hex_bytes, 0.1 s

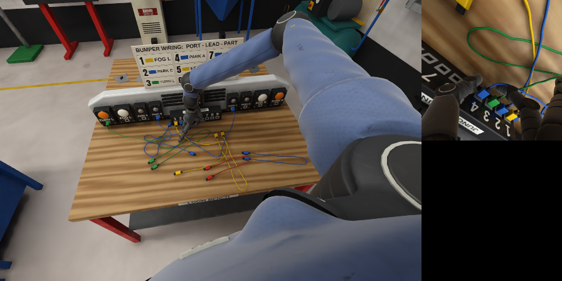R -106 855 756, -4 98 21, -66 13 -74, 83, tips 0 -32 182, 15 126 155, -15 21 178. Base. Head -30 53. Camera 1752, 0 80 60, 100 0 0

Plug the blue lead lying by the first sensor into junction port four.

80080080080080080097A8008267E6800800800800800800800800800800800
